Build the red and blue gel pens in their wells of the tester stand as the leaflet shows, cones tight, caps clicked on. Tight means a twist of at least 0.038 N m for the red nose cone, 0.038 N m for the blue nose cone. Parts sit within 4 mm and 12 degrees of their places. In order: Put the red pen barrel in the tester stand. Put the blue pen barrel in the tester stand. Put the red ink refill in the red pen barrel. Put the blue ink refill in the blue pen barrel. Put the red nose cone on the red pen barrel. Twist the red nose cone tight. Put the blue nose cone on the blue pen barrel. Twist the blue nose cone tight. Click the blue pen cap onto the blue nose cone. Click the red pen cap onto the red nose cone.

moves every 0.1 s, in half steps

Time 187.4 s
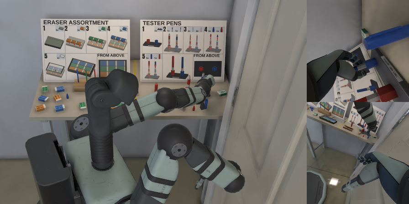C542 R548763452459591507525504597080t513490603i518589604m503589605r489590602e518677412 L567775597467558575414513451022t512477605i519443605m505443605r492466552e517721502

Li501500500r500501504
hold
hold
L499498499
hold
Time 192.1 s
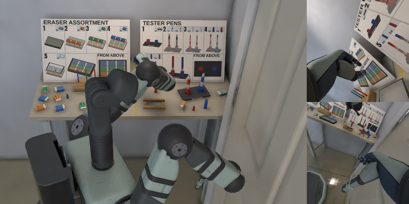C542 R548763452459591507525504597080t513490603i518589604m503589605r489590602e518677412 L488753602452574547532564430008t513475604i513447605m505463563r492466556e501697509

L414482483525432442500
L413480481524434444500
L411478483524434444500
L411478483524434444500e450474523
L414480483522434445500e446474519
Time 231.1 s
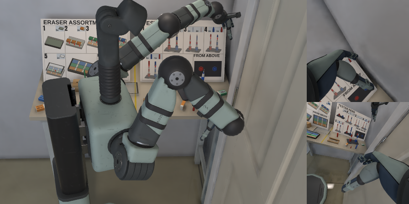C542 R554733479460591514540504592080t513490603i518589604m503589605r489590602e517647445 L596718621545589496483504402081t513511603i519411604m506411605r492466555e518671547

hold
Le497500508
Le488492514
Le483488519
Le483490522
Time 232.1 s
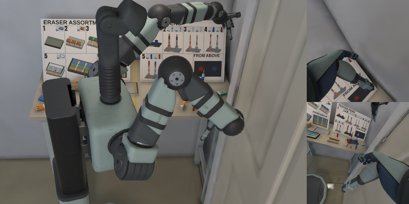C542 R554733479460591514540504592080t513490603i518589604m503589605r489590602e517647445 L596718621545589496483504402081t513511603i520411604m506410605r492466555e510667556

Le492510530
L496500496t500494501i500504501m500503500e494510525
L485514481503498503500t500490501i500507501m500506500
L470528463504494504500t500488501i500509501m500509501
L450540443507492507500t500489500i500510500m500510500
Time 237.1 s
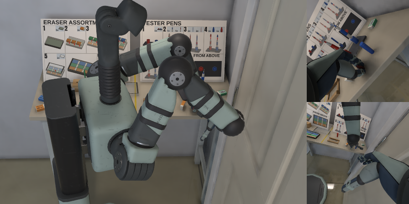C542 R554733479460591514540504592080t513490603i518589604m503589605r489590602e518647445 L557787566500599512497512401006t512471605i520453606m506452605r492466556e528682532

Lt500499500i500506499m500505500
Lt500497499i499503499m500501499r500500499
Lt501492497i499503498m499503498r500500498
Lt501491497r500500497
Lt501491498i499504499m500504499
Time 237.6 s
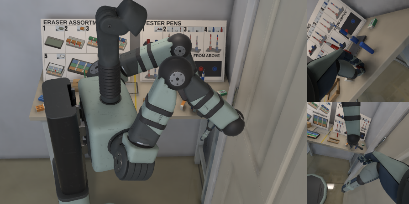C542 R554733479460591514540504592080t513490603i518589604m503589605r489590602e518647445 L557787566500599512497512401003t513470604i520455605m505453605r492466553e528682532

Lt501493498i499504499r500500498
Lm500504498r500500498
Lr500500498
L499496499r500500498
L496474499497498500500
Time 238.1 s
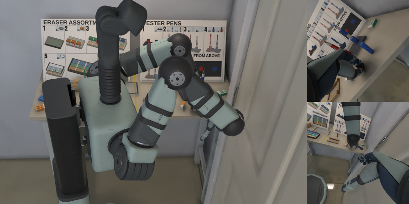C542 R554733479460591514540504592080t513490603i518589604m503589605r489590602e518647445 L557786566500599512497512401003t513470604i520456606m505453605r492466550e528682532

L489448500493492498500
L468422498476480498500t500493498r500499499
L448404495460468496500
L442390506455454496500t500492498r500499499
L450386526459442498500r500499499
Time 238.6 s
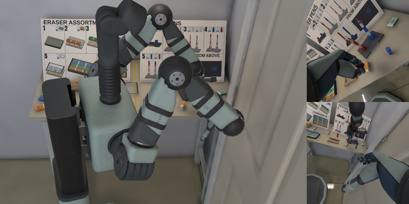C542 R554733479460591514540504592080t513490603i518589604m503589605r489590602e518647445 L547762566504599485525484405003t512470605i520456606m505453605r492465549e510661545

L476400556479430504500
L504422582503422511500
L521446588518426516500
L525466581522438515500
L520486567521452513500
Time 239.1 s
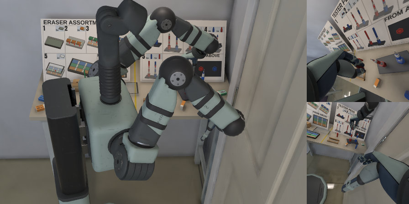C542 R554733479460591514540504591080t513490603i518589604m503589605r489590602e518647445 L549747587503600494578494438003t512469605i520456606m505453605r492464549e513664545

L513504551517466509500
L507516527510480504500
L500518508
L497510500
hold
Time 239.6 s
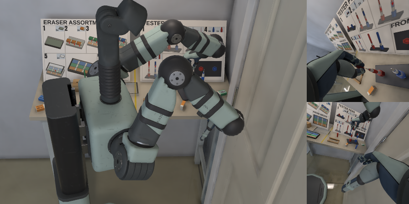C542 R554733479460591514540504592080t513490603i518589604m503589605r489590602e517647445 L550750593500600500585500448003t512469605i520456606m505453605r492464549e522675543

L497500497
hold
hold
hold
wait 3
L501504504504500510500
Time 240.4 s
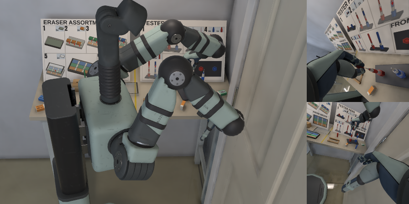C542 R554733479460591514540504592080t513490603i518589604m503589605r489590602e518647445 L550750593499600500585501448003t512469605i520456606m505453605r492464549e522675543

L506508506507500519500
L507518499
L503524497501500504500
L496522501
L494520503
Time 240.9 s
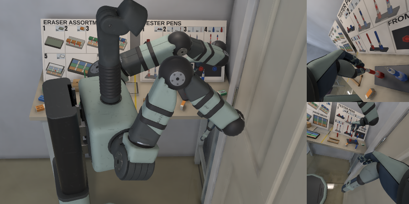C542 R554733479460591514540504592080t513490603i518589604m503589605r489590602e518647445 L551755594491600503585509448003t512469605i520456606m505453605r492464549e528684539

L496514501500504500500
L497508500500510500500
L497504500500518500500
L496504499500526500500
L496504499500538500500
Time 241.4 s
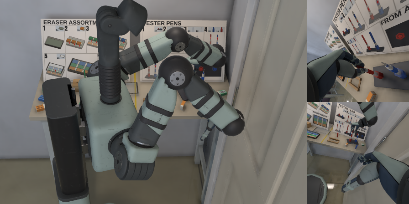C542 R554733479460591514540504592080t513490603i518589604m503589605r489590602e518647445 L551758594491600504575509435002t512469605i520456606m505453605r492464549e526681541

L497502497500550500500
L497502494500558500500
L497504497500566500500
L497504497500582500500
L497504497499598499500
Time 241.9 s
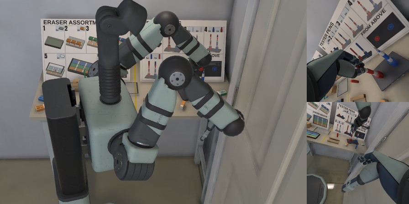C542 R554733479460591514540504592080t513490603i518589604m503589605r489590602e518647445 L552758593495600509521510403002t513469605i520455606m505454605r492464549e516667543

L496504499499604499500
L493504498500606500500
L494504500499604501500
L494504500499600501500
L496502501500596500500e422490572
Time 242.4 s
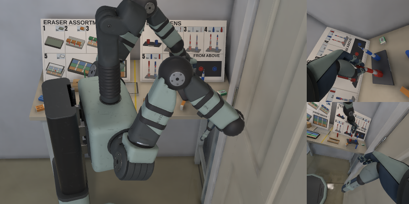C542 R554733479460591514540504592080t513490603i518589604m503589605r489590602e518647445 L551759592504600508432508427002t513469605i520455606m505454605r492464549e496655555

L494500503500596500500e435500562
L494500503500600500500
L496500504500604500500
L496500504499608499500
L496500504499608499500
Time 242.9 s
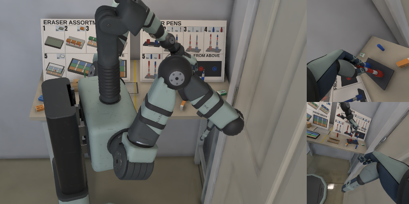C542 R554733479460591514540504591080t513490603i518589604m503589605r489590602e518647445 L551758593509600501401509512002t513469605i520455606m505454605r492465549e480660574

L496502504500608500500
L497502503501608501500
L499500501501608501500
L499500501501608501500
L497500503501596501500
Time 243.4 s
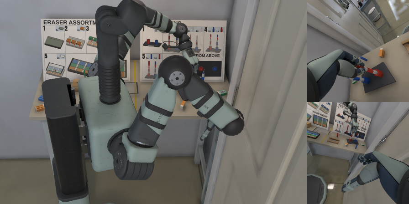C542 R554733479460591514540504591080t513490603i518589604m503589605r489590602e518647445 L550759593507600494456509590002t513469605i520455606m505454605r492465549e488678585

L497500503500578503500
L497500500499550501500
L496500499500522500500
hold
L497500497
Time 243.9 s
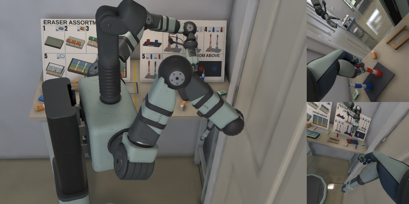C542 R554733479460591514540504592080t513490603i518589604m503589605r489590602e518647445 L550759594504600492486509599002t513468604i520455606m505454605r492465549e493689589

Lt500496498m500503499
hold
L497500497501496501500t500498499i500502499m500501499
L497498497501492501500t500499500i500499500m500499500
L499498499500492500500t500500501
L500498497500492500500t500501500m500499500
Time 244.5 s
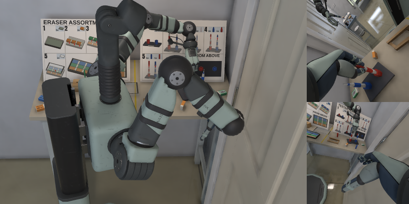C542 R554733479460591514540504592080t513490603i518589604m503589605r489590602e518647445 L550759594504600492482508598004t513470605i521453606m505452605r492465549e493688588

L499498496501476501500i500499500m500499500
L500498494504450501500t500502500i500498500m500498500
L499496493507424504500t500505500i500494500m500494500r500500501e474424470
L499496493511400509500i500492499m500494500r500501503
L499498496514388514500t500502500i499495499m500497500r500501504
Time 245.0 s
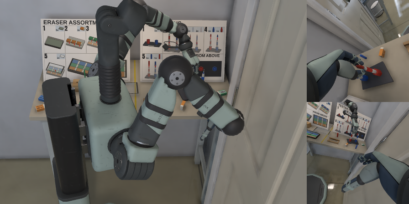C542 R554733479460591513540504592080t513490603i518589604m503589605r489590602e518647445 L550759593502600499433502574014t513474604i521448606m505447605r492465550e488672582

L500498497514386517500i499499500r500501504
L501498499510386519500m500501500r500501504
L503496500504386518500
L503496500498384518500
L501498501494384517500
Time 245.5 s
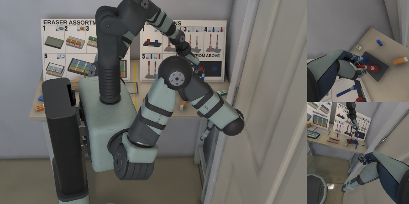C542 R554733479460591513540504592080t513490603i518589604m503589605r489590602e518647445 L550758593484599497404483477015t513474605i520447606m505447605r492466555e490657564

L500500500491384514500
L500498503490384510500
L499498501491384506500
L496498501496384501500
L494500500499384501500
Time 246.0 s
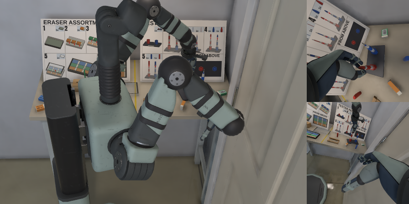C542 R554733479460591514540504592080t513490603i518589604m503589605r489590602e518647445 L551758594493596473475473407015t513474605i520447606m505447605r492466555e500658555

L496498499500384500500
L496498496500384500500
L496500496500384500500
L496500496500384500500
L496500496501386501500
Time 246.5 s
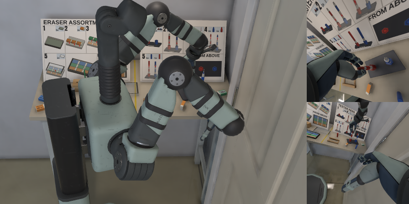C542 R554733479460591514540504591080t513490603i518589604m503589605r489590602e518647445 L551758594520596481570472434015t513474605i520447606m505447605r492466555e509665555

L494500494501386501500
L497500494501386499500
L499498496501384499500
L499498496500384500500
L499498496500386500500
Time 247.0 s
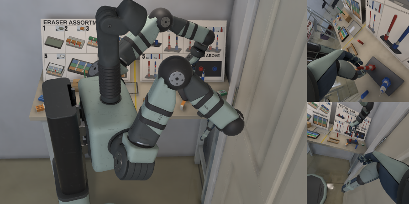C542 R554733479460591514540504591080t513490603i518589604m503589605r489590602e517647445 L550758594526596509591472531015t513474605i520447606m505447605r492466555e512675564

L499498496500386500500
L499500496500398500500
L500500497500416500500
L500498497500444500500
L499498496500476500500
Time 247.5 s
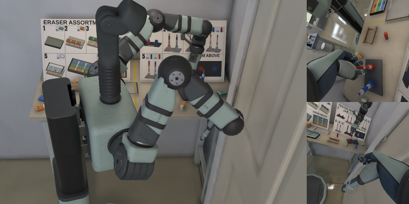C542 R554733479460591514540504591080t513490603i518589604m503589605r489590602e517647445 L550759594510596525538473588015t513474605i520447606m505447605r492466555e505683577

L499498496
hold
hold
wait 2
L499498496
hold
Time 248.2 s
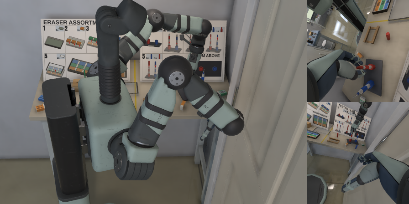C542 R554733479460591514540504592080t513490603i518589604m503589605r489590602e518647445 L550758593510596525537473589015t513474605i520447606m505447605r492466555e505683577

hold
hold
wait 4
L497500494501504499500t500496500i500505500m500503500
L496500493501508499500t500495500i500506500m500504500
L496498493500510500500t500495500i500507499m500504500
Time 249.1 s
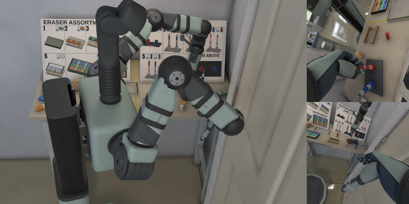C542 R554733479460591514540504592080t513490603i518589604m503589605r489590602e518647445 L550759593511596525540472587007t513471605i520452606m505450605r492466555e504682578

L499498496500514500500t500495500i500507499m500505500
L499498499500534500500t500499500i500504500m501500500
L497498500500558500500t500494498i499502499m500501499
L496498499500586500500t501490496i499502498m500503498r500500497
L496498499500606500500
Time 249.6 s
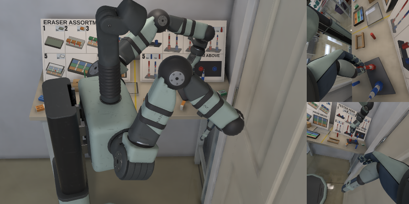C542 R554733479460591513540504592080t513490603i518589604m503589605r489590602e518647445 L550759593523596516579472555003t514468604i520454605m505451605r492466554e510679570

L497498500500614500500t500492498i499504499m500504499
L496498501501616499500t499493498i499505499r500500498
L496498501501616499500r500500498
L497498503500616500500m500504498r500500498
L500498503500614500500
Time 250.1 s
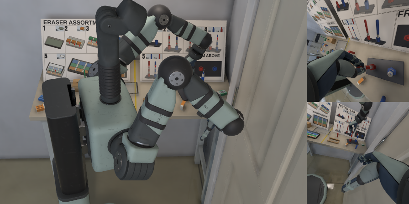C542 R554733479460591514540504592080t513490603i518589604m503589605r489590602e517647445 L550759593525596487586472457003t514468605i520455605m505452605r492466550e510669559

L500498500500614500500t499492497r500499498e482462470
L500498500501616499500
L501498499501616499500t498491497r500499498
L503498500500614500500
L503498500500614500500
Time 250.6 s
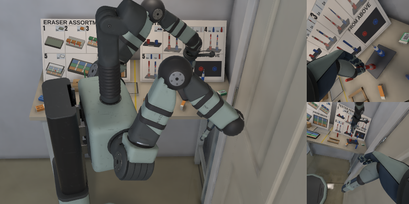C542 R554733479460591514540504592080t513490603i518589604m503589605r489590602e518647445 L551759593501596472503472404003t514468604i520454606m505452605r492465548e503660554

L503498497500616500500t498492497r500499499
L501498496500616500500
L500498497500616500500
L500498494500616500500t498494498m500503499
L500498494500616500500t498493498
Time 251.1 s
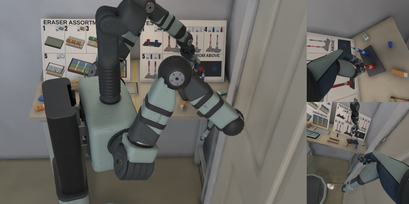C542 R554733479460591514540504592080t513490603i518589604m503589605r489590602e518647445 L551759592476596486417472452003t514468604i520454606m505452605r492464547e495657560

L500498494500616500500t498494498
L499500493500616500500t498495498i499503499m500503499r500500501
L499500493500616500500m500502499
L497498494500616500500t498494498
L496498496500616500500r500500501
